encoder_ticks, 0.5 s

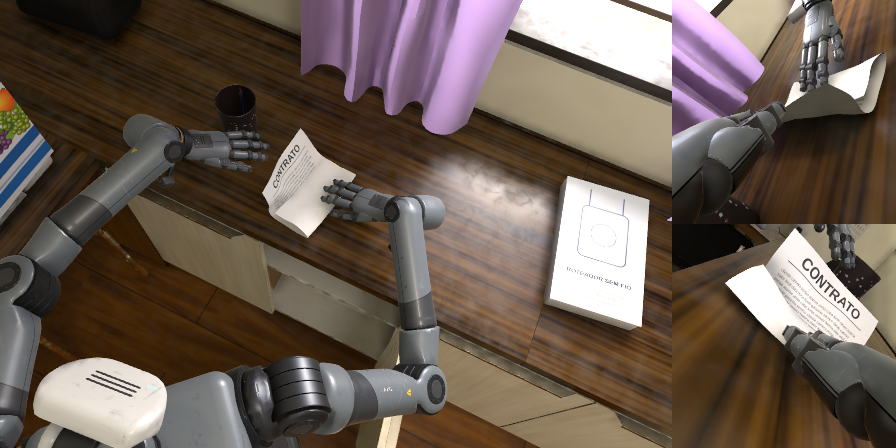R joints -15 49 29 105 87 -74 -48, 446 -496 733, 14 9 -99, 79 59 17, 28, tips 58 103 74, 33 143 96, 6 153 101, -22 145 97. L joints 86 8 -66 52 102 -53 -41, 624 -222 832, 10 -12 -99, 2 99 -12, 28, tips 58 -103 74, 33 -143 97, 6 -153 102, -22 -144 97. Torso joints 491. Camera -48 -201 1883, 39 -19 -90, -33 -94 5
1875,2605,2377,3238,3040,1201,1500,28,58,103,74,33,143,96,6,153,101,-22,145,97,3030,2144,1302,2641,3208,1440,1585,28,58,-103,74,33,-143,97,6,-153,102,-22,-144,97,491

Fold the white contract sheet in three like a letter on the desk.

1877,2612,2366,3233,3029,1197,1509,13,58,103,74,33,143,96,6,141,114,-22,145,97,3031,2137,1304,2630,3209,1438,1581,28,58,-103,73,33,-142,97,6,-152,102,-22,-144,97,491
